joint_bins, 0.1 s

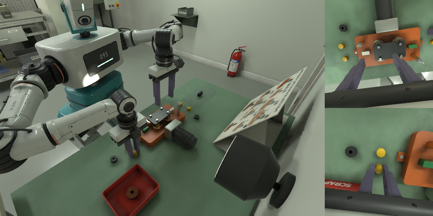R joints 84 51 -86 116 -93 91 -99, 407 -207 15, 0 0 -100, 29 96 0, 21. L joints 101 17 -83 92 -79 99 61, 431 25 141, 1 -1 -100, -29 -96 0, 76. Torso joints 241. Base. Camera 692 -508 575, -35 69 -64, 89 45 -1

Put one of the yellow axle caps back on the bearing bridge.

128 128 128 128 128 128 128 0 128 137 128 132 128 130 122 92 128 128 128 128
